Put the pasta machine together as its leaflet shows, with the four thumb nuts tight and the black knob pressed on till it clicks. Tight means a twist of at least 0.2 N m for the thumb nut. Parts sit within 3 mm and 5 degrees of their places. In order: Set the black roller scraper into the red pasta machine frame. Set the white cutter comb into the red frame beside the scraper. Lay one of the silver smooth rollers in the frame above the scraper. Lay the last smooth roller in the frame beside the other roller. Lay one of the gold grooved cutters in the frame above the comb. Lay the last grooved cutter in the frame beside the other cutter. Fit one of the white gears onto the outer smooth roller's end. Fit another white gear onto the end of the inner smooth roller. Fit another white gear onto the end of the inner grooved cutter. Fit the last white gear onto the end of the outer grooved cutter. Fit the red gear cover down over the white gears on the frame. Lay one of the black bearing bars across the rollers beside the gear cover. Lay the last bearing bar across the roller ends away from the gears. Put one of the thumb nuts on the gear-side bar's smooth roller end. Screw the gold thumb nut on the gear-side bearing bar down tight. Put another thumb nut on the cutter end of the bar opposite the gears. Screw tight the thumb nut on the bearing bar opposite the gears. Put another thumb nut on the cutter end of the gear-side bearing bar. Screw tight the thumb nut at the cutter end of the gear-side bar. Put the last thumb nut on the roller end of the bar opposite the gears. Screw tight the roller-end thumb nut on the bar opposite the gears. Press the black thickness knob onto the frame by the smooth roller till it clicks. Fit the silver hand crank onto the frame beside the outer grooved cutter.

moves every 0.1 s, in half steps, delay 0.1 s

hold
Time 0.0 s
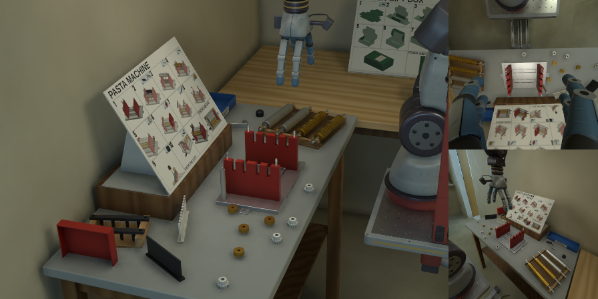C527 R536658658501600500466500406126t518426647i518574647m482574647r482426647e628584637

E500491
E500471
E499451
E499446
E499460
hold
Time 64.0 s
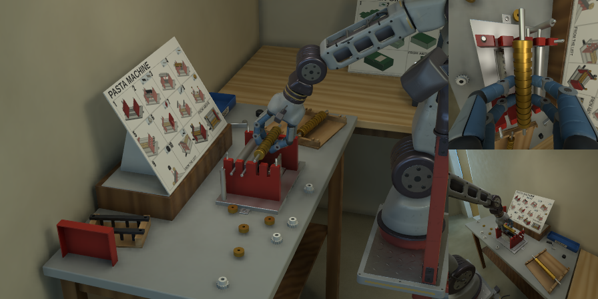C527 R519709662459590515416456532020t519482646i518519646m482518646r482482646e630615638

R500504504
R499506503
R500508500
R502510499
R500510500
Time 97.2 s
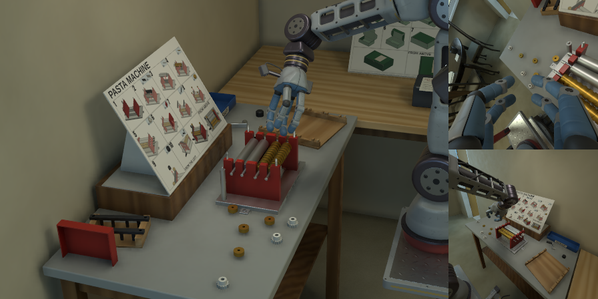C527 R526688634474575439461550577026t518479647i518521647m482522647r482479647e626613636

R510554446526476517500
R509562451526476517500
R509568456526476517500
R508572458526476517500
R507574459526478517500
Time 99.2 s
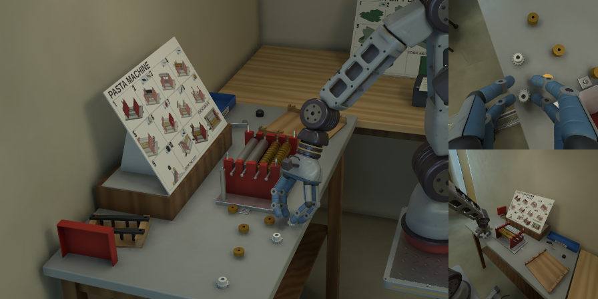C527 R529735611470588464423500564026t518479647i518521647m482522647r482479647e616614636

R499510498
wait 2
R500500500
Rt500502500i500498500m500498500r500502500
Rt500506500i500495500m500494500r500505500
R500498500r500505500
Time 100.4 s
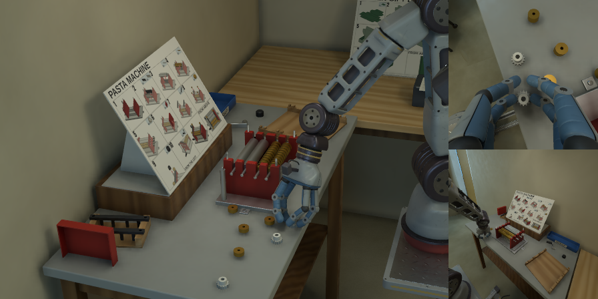C527 R529736611470588464423500564005t518491647i518512647m482520647r482480646e615614636

Rt500505500i500495500r500499500
Ri500495500
Ri500495500
Rt500506497i500492496m500492498r500508498
Rt500507496i500492495m500491497r500509497
Rt500507497i500492496r500509498
Rm500492498
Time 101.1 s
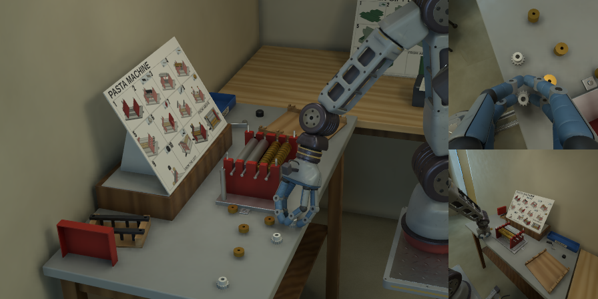C527 R529736611470588464423500564000t518496646i518508646m482517646r482482646e615614636

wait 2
Rt500506497i500490496m500494498r500507498
Rt500508496i500489495m500493497r500508497
Ri500488495m500492497r500509497
Rt500509496i500486494m500490497r500510497
Rt500510495i500485493m500489496r500511496
Rt500511494i500484492m500487495r500512495
R500500500t500512494i500483492m500486495r500514495
R500482500500502500500t500512494i500482491m500485494r500515494
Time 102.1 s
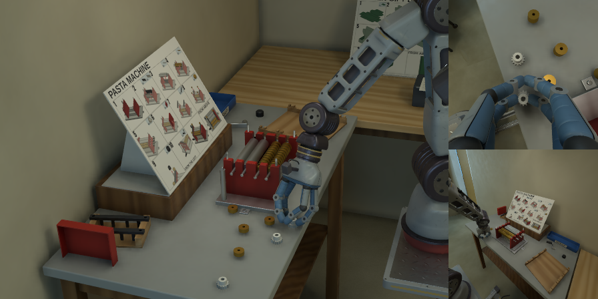C527 R529736611470588464423500564000t518497646i518508646m482515645r482484645e615614636

R499460503499504498500t500513493i500480490m500484493r500516493
R497436511494510494500t500514492i500479489m500483492r500518492
R496422521490520490500t500515492i500478488m500481491r500519492
R497418527485526486500i500477488m500480491r500520491
R497420532481530483500t500516491i500476486m500479490r500521490
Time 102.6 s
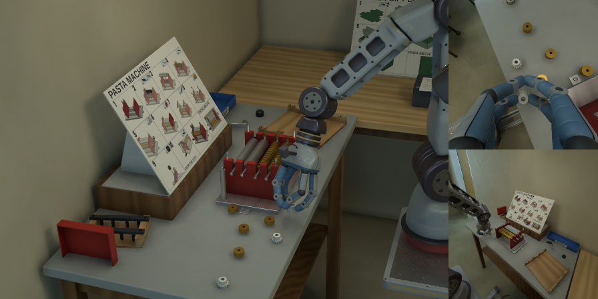C527 R529722614471588463431507572000t518497646i518507646m482515646r482484645e626613636

R495424535481530483500t500517491i500475486m500478490r500522490
R497424534483530482500t500518490i500474485m500476489r500524489
R496424533481530483500t500519489i500473484m500475487r500525488
R496424533481532483500i500472483m500474487r500526487
R495424535481532483500t500520488i500470482m500473486r500527486
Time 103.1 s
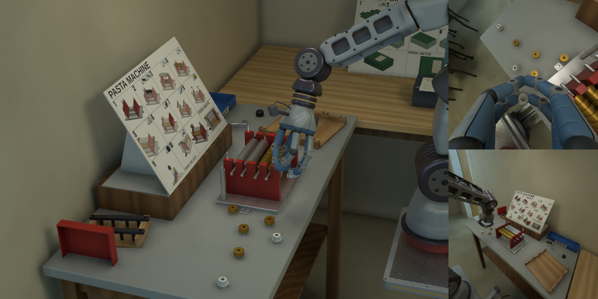C527 R528703621473586456452527584000t518497646i518507646m482515646r482484646e631614635

R495426535481530483500t501521487i500469481m500472484r500528485
R495434540480530486500
R495444544480530486500
R495460551478530485500
R493478560478530485500
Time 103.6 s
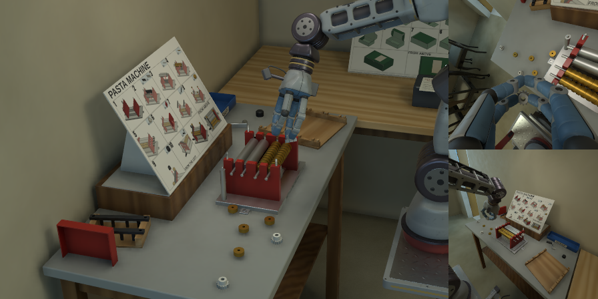C527 R527685631471581450482547586000t519498646i518507646m482515646r482484646e633614634

R493496568479530487500
R492508574479530487500
R491520581478530485500
R491526584478528485500
R492528586477528488500
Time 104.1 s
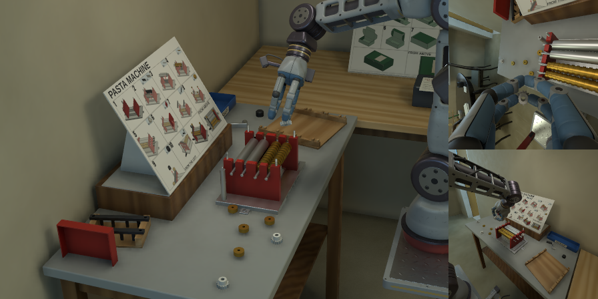C527 R524685651466573441514566574000t519498646i518507646m482515646r482484646e621614639

R492528586477530488500
R492530586477530488500
R492530586475528489500
R492534586476528491500
R492538586476528491500
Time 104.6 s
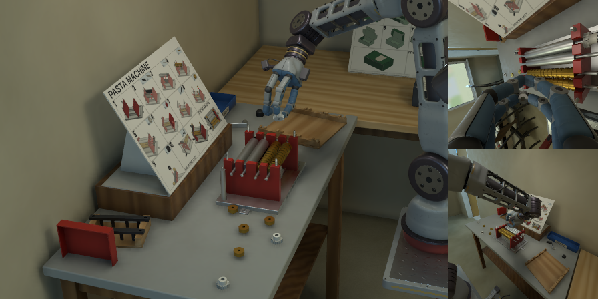C527 R522692674457564436538577551000t519498646i518507646m482515646r482484646e609616653

R493544580474528492500
R494550577472528491500
R494558573473528493500
R493566571473528493500
R492572567473528493500
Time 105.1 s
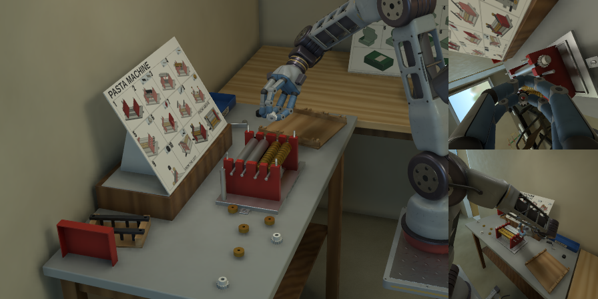C527 R520704694445552434554582520000t519498646i518507646m482515646r482484646e600623672

R493574560473526493500
R491576537479520496500
R490574515486514496500
R491558496
R493538488
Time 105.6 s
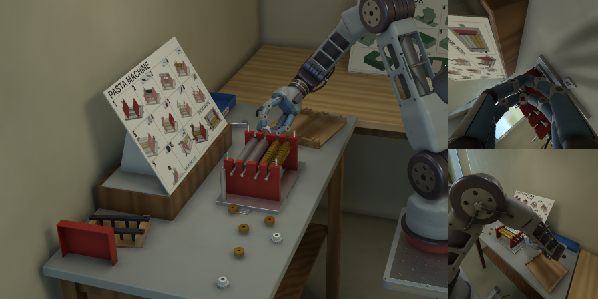C527 R517723704436542436559581494000t519498646i518507646m482515646r482484646e593632687

R497518490
hold
hold
hold
R502498499497500502500
R504496495492500502500
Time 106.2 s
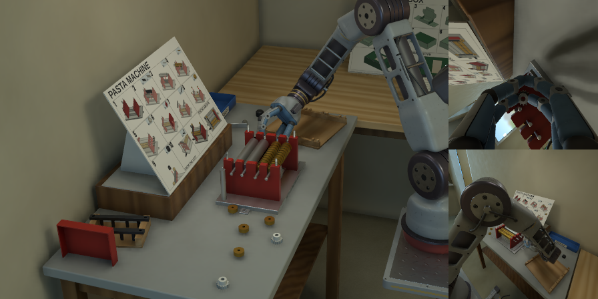C527 R516726703436542436559581494000t519498646i518507646m482515646r482484646e592632687

R506496494489498504500
R508494493489498504500
R506496494487498505500
R508494493487498505500
R506496494489498504500
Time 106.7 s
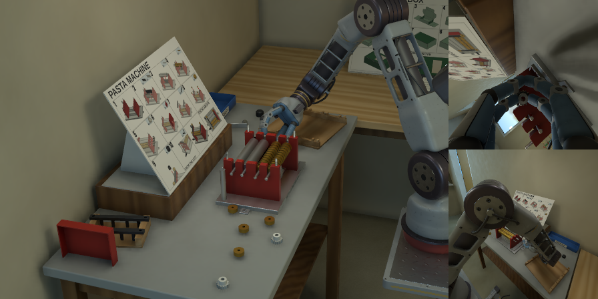C527 R518725701435533431556582486000t519498646i518507646m482515646r482484646e592634690

R505494493490498503500
R504496491490498503500
R503496489490498503500
R501498490
R497498490
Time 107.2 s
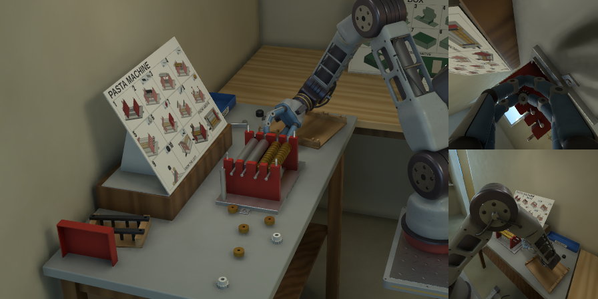C527 R519723699435525428554582480000t519498646i518507646m482515646r482484646e591636692

R496500489
R496500489
R496500489
R496500489
R496500489
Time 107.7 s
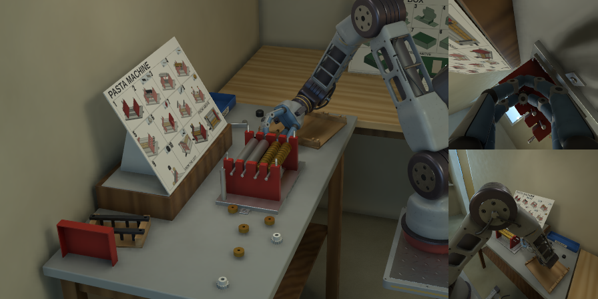C527 R518723696435525428554582480000t519498646i518507646m482515646r482484646e591635690

R496500489
R496500489
R497500490
R498500492t500521487
R500500500
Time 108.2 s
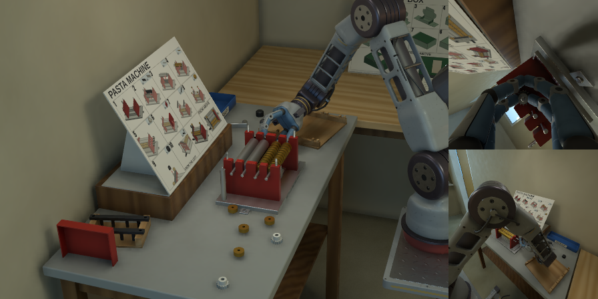C527 R517723694435524428554582480000t519498646i518507646m482515646r482484646e591634689

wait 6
Rt500514491i500476486m500477489r500523489
Rt500498497i500494495m500491496r500510496
Rt500484501i500511500m500504501r500497501
Rt500483501i500515501m500507501r500494501
Rm500508501r500493501
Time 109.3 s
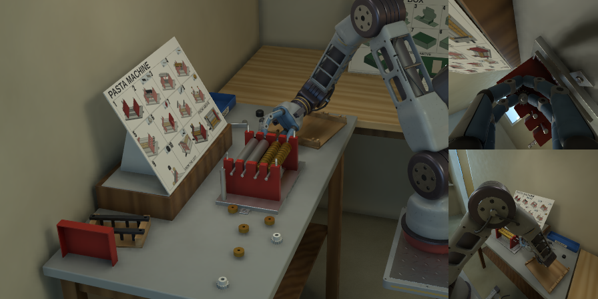C527 R517723694436524428554582480000t518492645i518507644m482515646r482484646e591634689

Rr500494501
Rm500502500r500498500
R501500502
R506498515m500499500r500501500
R512492530501500502500
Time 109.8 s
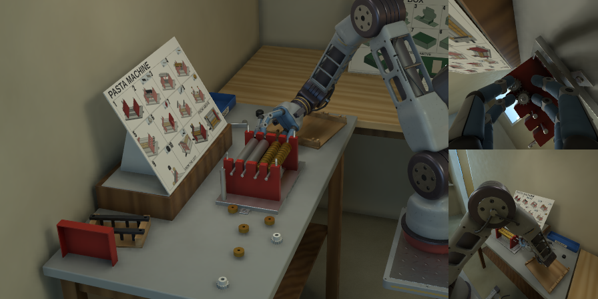C527 R518723695436525428554582480027t518479646i518521646m482522647r482478646e591635690

R512470525507494505500
R507444505517486509500
R503424482523480512500
R500416468527478515500
R499412462527478515500
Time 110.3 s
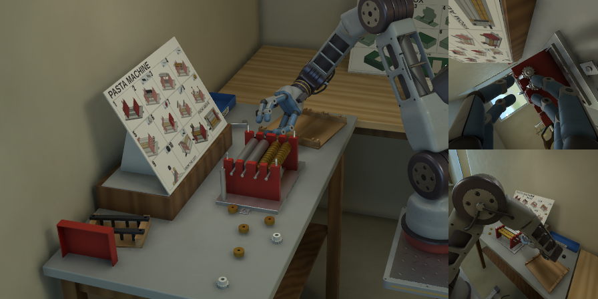C527 R520709695442531424548588499027t518479646i518521646m482521647r482479647e595628682

R499412462527478515500
R498414460527478515500
R498416460528478516500
R498426457527478515500
R498436453527478515500
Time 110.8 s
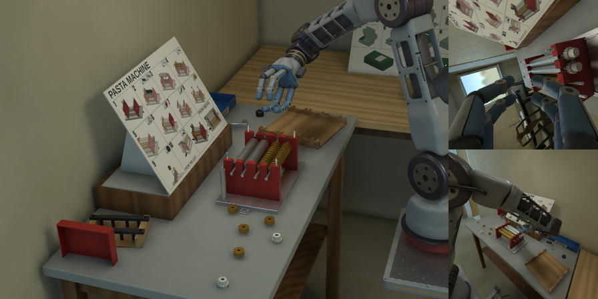C527 R520689685451542423534590527027t518479646i518521646m482521647r482479647e601621668

R499450445527478515500
R498462441527478515500
R498476436527478515500
R499490434527478515500
R499504427527478515500
